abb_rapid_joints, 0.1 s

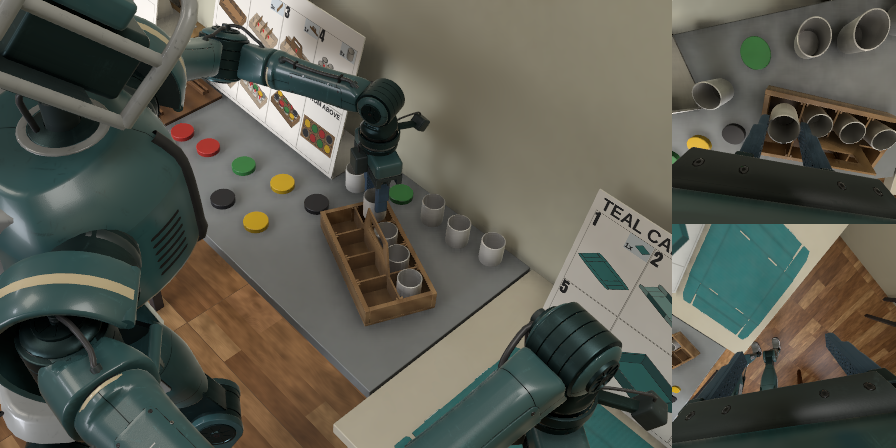R joints 95 55 -75 84 -89 108 -150, 500 -344 343, 0 0 -100, 0 -100 0, 110. L joints 35 54 -44 103 61 -93 49, 428 314 85, 0 0 -100, 24 -97 0, 41. Torso joints 440. Base. Camera 269 -727 1124, 6 68 -73, 100 -8 1
T_ROB_R: MoveAbsJ [94.6,54.6,-75.4,84.4,-89.1,108.5,-149.6], vmax, fine, tool0;
T_ROB_R: g_MoveTo 110.0;
T_ROB_L: MoveAbsJ [34.8,54.3,-43.9,102.9,61.4,-93.1,49.2], vmax, fine, tool0;
T_ROB_L: g_MoveTo 40.9;
Set_torso [440.2];
Set_base [0.0,0.0,0.0];

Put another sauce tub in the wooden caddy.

T_ROB_L: MoveAbsJ [34.4,54.0,-44.2,102.3,60.9,-92.3,48.9], vmax, fine, tool0;
T_ROB_L: g_MoveTo 37.6;
